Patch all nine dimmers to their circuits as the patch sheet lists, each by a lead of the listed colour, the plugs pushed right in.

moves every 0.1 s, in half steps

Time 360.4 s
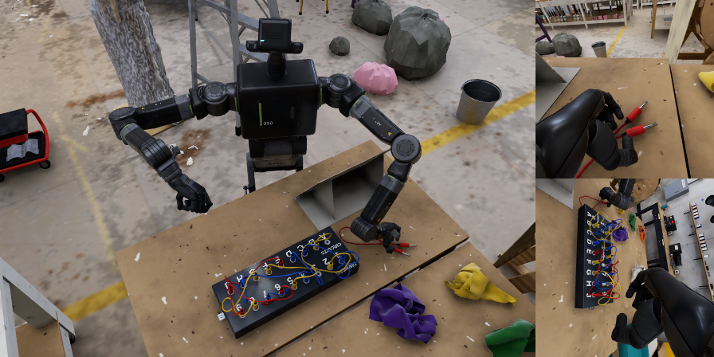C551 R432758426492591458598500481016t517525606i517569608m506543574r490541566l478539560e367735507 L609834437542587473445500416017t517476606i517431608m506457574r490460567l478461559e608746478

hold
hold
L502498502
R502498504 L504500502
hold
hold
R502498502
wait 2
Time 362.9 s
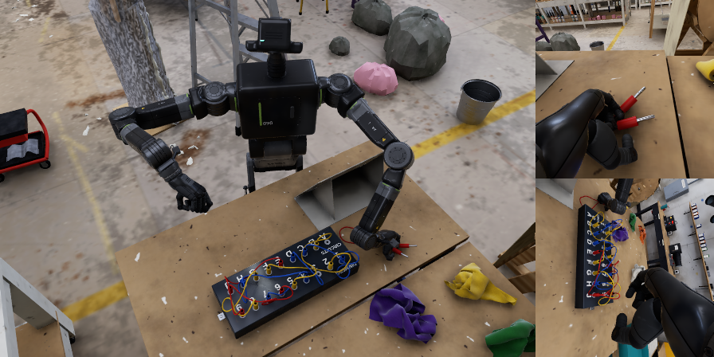C551 R432758426492591458598500481016t517525606i517569608m506543574r490541566l478539560e367735507 L610842434542587473444501417012t517473606i518434607m506457574r490460566l478461559e603752476

Lt500497500i500504500
Li500504500
Lt500498500i500504501
Lt500497500i500504500
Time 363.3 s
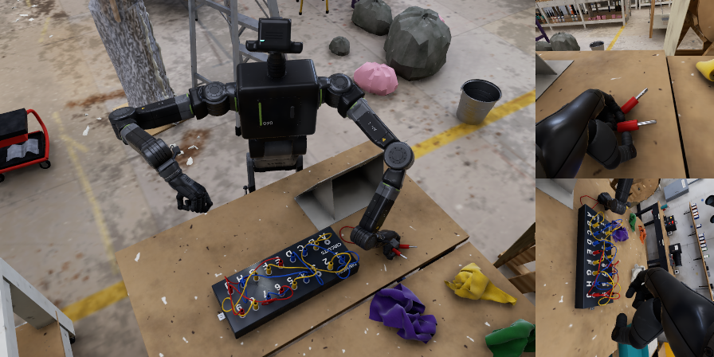C551 R432758426492591458598500481016t517525606i517569608m506543574r490541566l478539560e367735507 L610842434542587473444501417007t517470606i518438608m506457574r490460566l478461559e603752476

Lt500497500i500505500
Li500499500
Lt501495497i501506497m500500499r500500499l501500499
Lt501488494i502512494m500500497r500500497l501499498
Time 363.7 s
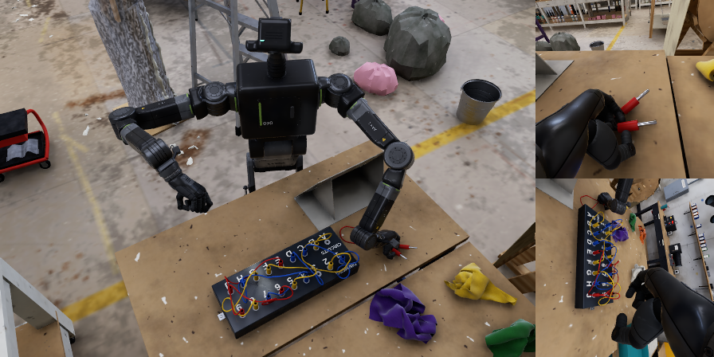C551 R432758426492591458598500481016t517525606i517569608m506543574r490541566l478539560e367735507 L610842434542587473444501417004t518467606i518439607m506457574r490460566l479461559e603752476

Lt502483491i504517491l501499497
Lm500500497r500500497
Li503516491m500500497r500500497l500500498
Lm500500497r500500497l500500498
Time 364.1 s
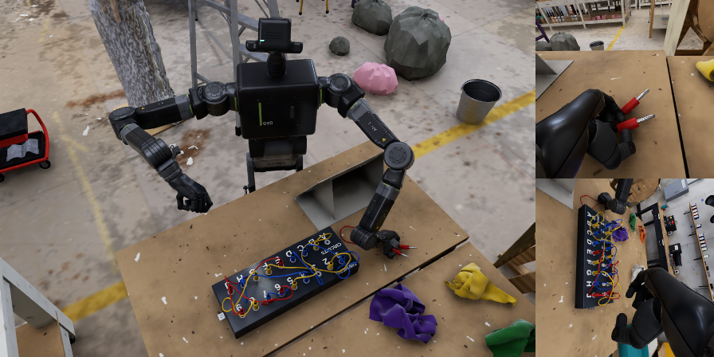C551 R432758426492591458598500481016t517525606i517569608m506543574r490541566l478539560e367735507 L610842434542587473444501417002t519466606i518441607m506457570r490460562l479460556e603752476

Lm500500497r500500497l500500498
Lm500500497r500500497l500499498
hold
Lt501484490m500500497r500499498l500499498
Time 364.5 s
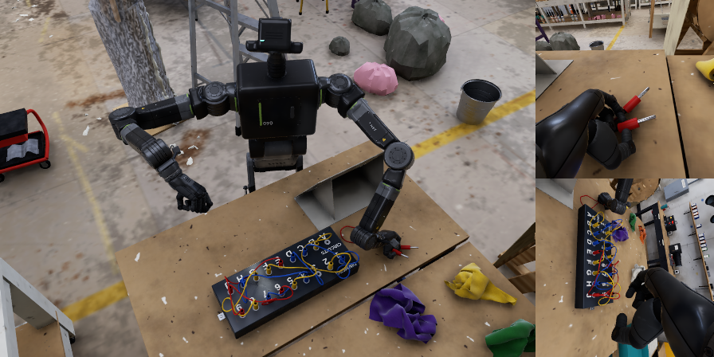C551 R432758426492591458598500481016t517525606i517569608m506543574r490541566l478539560e367735507 L610842433542587472444500417002t519466606i520441607m506457566r490460559l478459553e603752476

L502492502
L502470502498496504500
L502444502497490512500t501483490i502517490m500499498r500499499l500499499
L502428502494482521500
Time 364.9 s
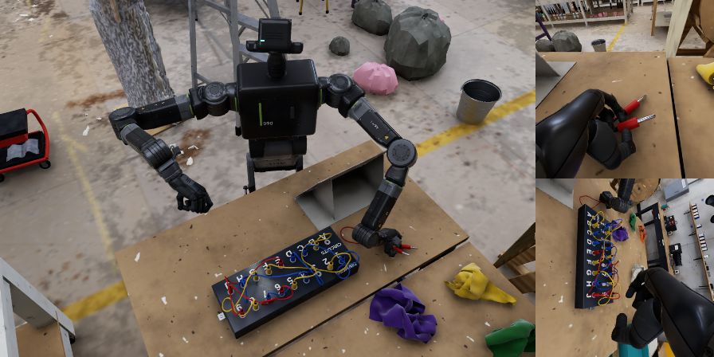C551 R432758426492591458598500481016t517525606i517569608m506543574r490541566l478539560e367735507 L610837434539588473447498415002t519465606i519441607m506456564r490459557l478459552e606749477

L502420502493476525500e543448524
L500420502493474529500m500499500r499499499
L494420501495474529500
L490422501495474529500
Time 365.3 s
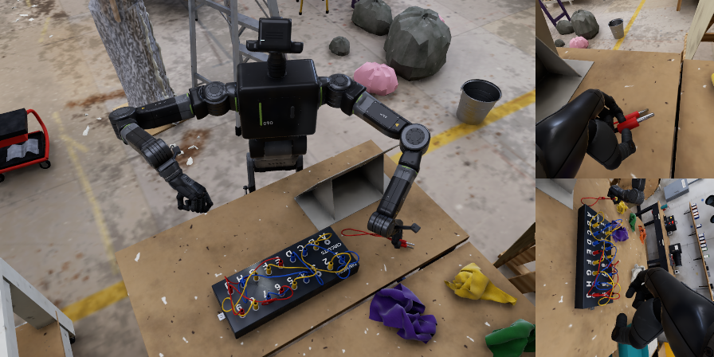C551 R432758426492591458598500481016t517525606i517569608m506543574r490541566l478539560e367735507 L609821434527593474464485408002t519465606i518441608m506455563r490458556l478458551e615739483

L484422502495474529500
L478424502495472529500
L470428503495472529500
Re500500498 L464430502493474529500e516474520
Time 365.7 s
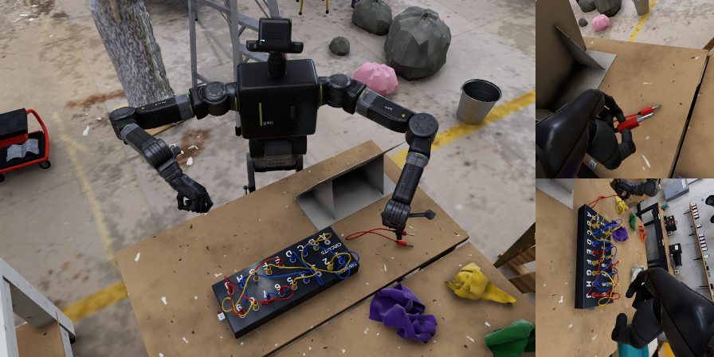C551 R432758426492591458598500481016t517525606i517569608m506543574r490541566l478539560e367735507 L604806434513596474486476404002t519465606i518441608m506455563r490457556l478458551e620733488

L460434502493474529500
L456436503495474529500
L450438503495474529500
L446440504493474531500
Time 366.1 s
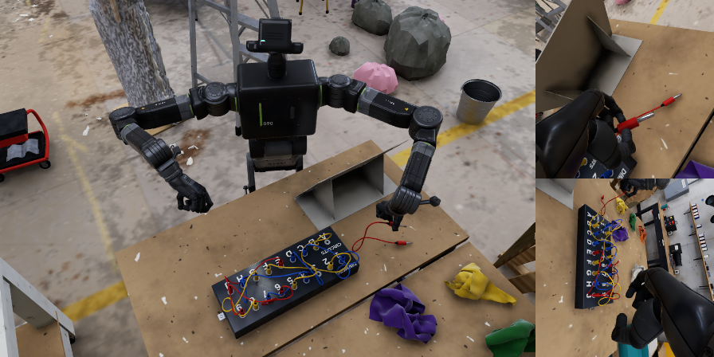C551 R432758426492591458598500481016t517525606i517569608m506543574r490541566l478539560e367735507 L594794434499596471508471405002t519465606i518441608m506455563r490457556l478458551e623730492

L444444504493474531500
L440450504495474529500
L436458503495474529500e507494511
L430468503495474529500e507496511
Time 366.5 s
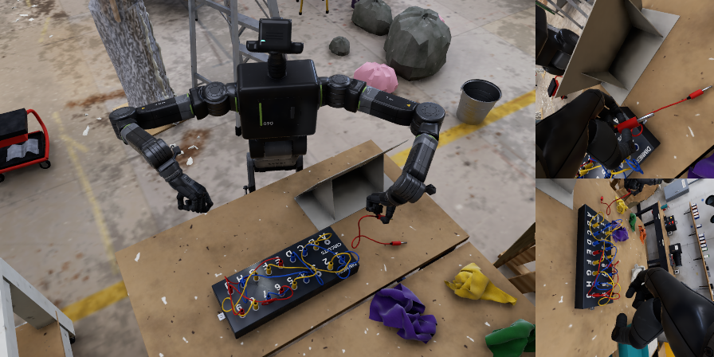C551 R432758426492591458598500481016t517525606i517569608m506543574r490541566l478539560e367734507 L582783434486593466532471410002t519465606i518441608m506455563r490457556l478458551e625729495

L428480504493474531500e510504515
L426496504493474531500e510514517
L426508504493472531500
L428520504493472529500
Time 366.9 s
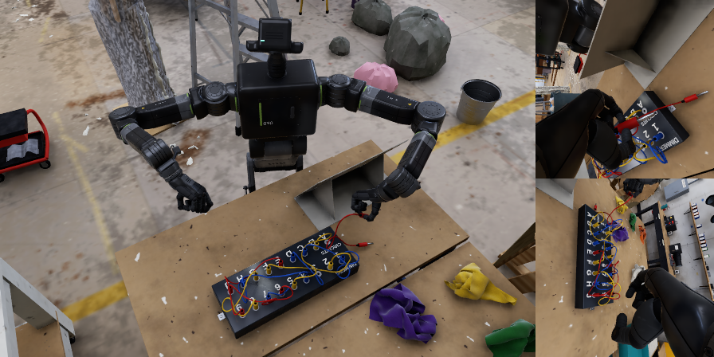C551 R432758426492591458598500481016t517525606i517569608m506543574r490541566l478539560e367734507 L566781434475587458553476419002t519465606i518441608m506455563r490457556l478458551e626730498

L430534503493474529500
L434540503493474529500
L438546503493474531500
L442552504493474531500e506534515
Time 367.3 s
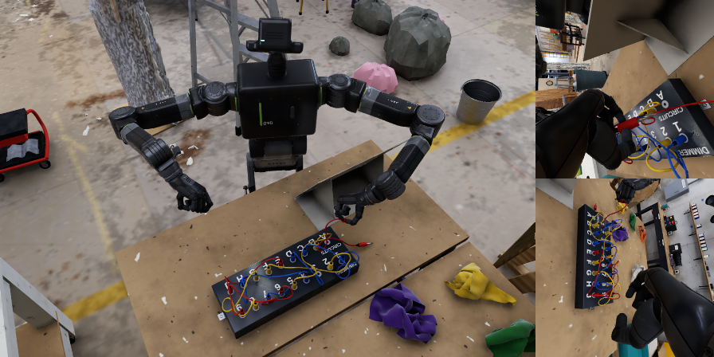C551 R432758426492591458598500481016t517525606i517569608m506543574r490541566l478539560e367734507 L552789433467579449571486431002t519465606i518441608m506455563r490457556l478458551e628737501

L450558503493474529500e506536517
L458566504493474529500e504542518
L468574503493478525500e500552516
L478578502494486515500e492548505
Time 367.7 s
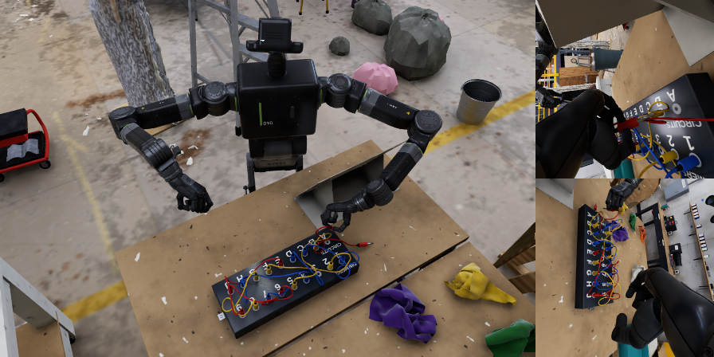C551 R432758426492591458598500481016t517525606i517569608m506543574r490541566l478539560e367734507 L543801433462570440584498446002t519465606i518441608m506455563r490457556l478458551e628745503

L486570501497496506500e489536495
L494544503e491520493
Le498510500
hold
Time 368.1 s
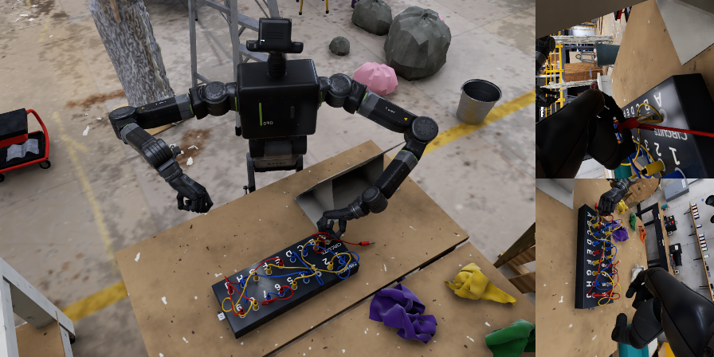C551 R432758426492591458598500481016t517525606i517569608m506543574r490541566l478539560e367734507 L541811433461568438585500447002t519465606i518441608m506455563r490457556l478458551e627750503

hold
L509498507
L515500512
L520504516
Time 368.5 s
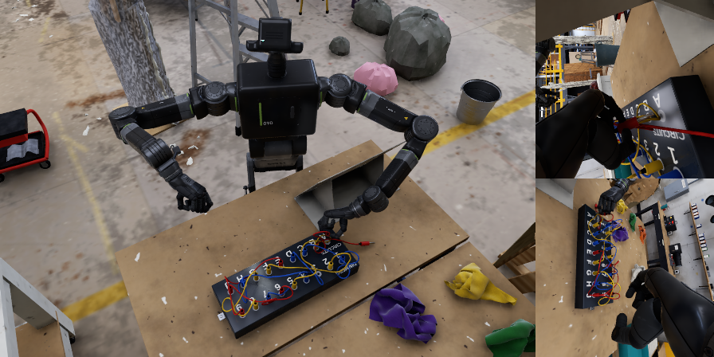C551 R432758426492591458598500481016t517525606i517569608m506543574r490541566l478539560e367734507 L542811434461568438585500447002t519465606i518441608m506455563r490457556l478458551e628750504

L518510516
L513508513
hold
hold
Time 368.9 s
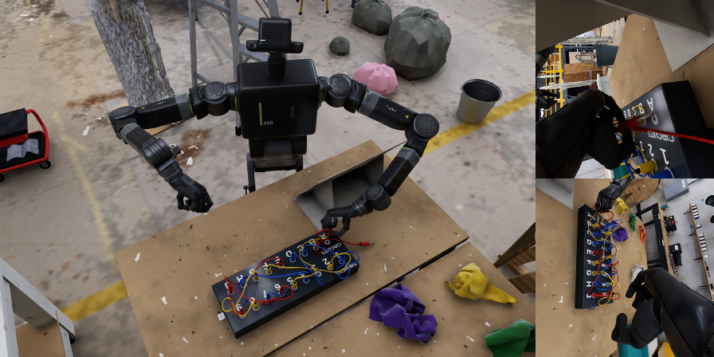C551 R432758426492590458598500481016t517525606i517569608m506543574r490541566l478539560e367734507 L545812437461568438585500447002t519465606i518441608m506455563r490457556l478458551e629750507

hold
hold
L498498496492500503500
L495498492485500506500
L495500490483500508500
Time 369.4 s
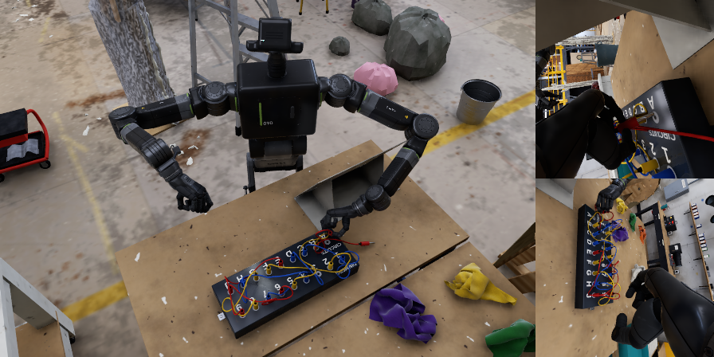C551 R432758426492591458598500481016t517525606i517569608m506543574r490541566l478539560e367734507 L544812436460564435585499447002t519465606i518441608m506455563r490457556l478458551e629752508

L497502492483500508500
L499504494
L500508498
L500508500
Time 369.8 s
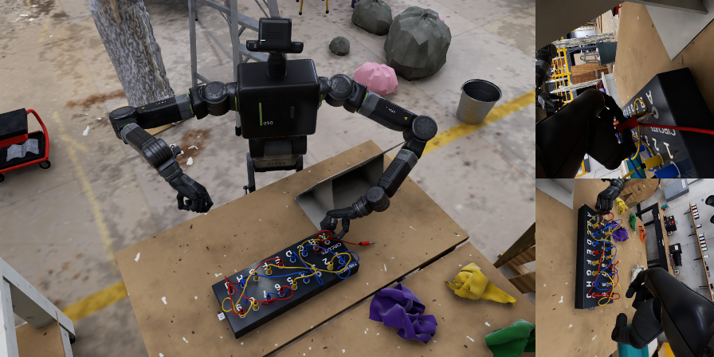C551 R432758426492590458598500481016t517525606i517569608m506543574r490541566l478539560e367734507 L544813434458558430585498447002t519465606i518441608m506455563r490457556l478458551e629755509

L498510500
L494504497
L487500495
L485498494
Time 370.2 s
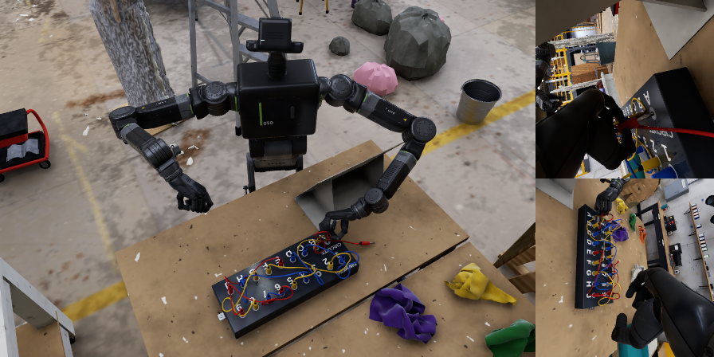C551 R432758426492590458598500481016t517525606i517569608m506543574r490541566l478539560e367734507 L543814434458558430585498447002t519465606i518441608m506455563r490457556l478458551e628756508

L485500494
L491502495
L496506498
L500508502
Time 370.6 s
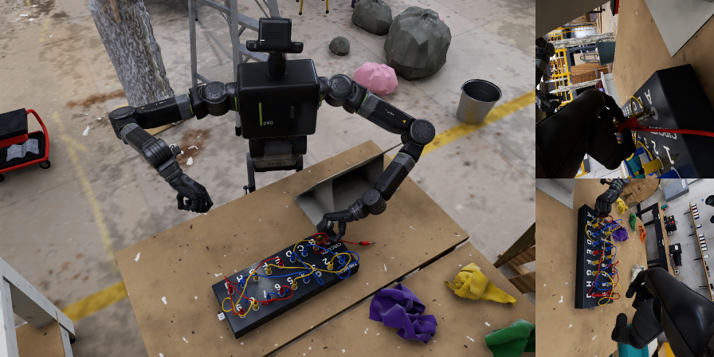C551 R432758426492591458598500481016t517525606i517569608m506543574r490541566l478539560e367734507 L541815433458558430585498447002t519465606i518441608m506455563r490457556l478458551e627757507

L500506504e500498498
L505506508
L507506509
L507506509
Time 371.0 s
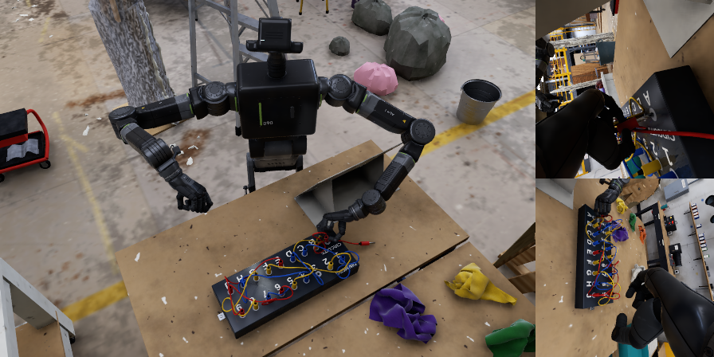C551 R432758426492590458598500481016t517525606i517569608m506543574r490541566l478539560e367734507 L541815433458558430585498447002t518465606i518441608m506455563r490457556l478458551e627756507

L505506508
hold
hold
hold
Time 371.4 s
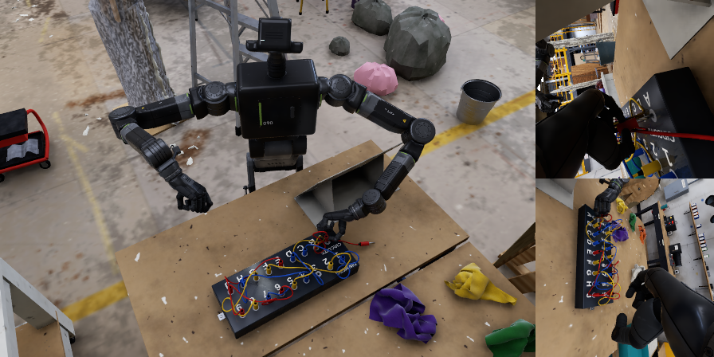C551 R432758426492591458598500481016t517525606i517569608m506543574r490541566l478539560e367734507 L541815434458558430585498447002t518465606i518441608m506455563r490457556l478458551e627756507

L504500504
L504492504
L502486504
L500482502
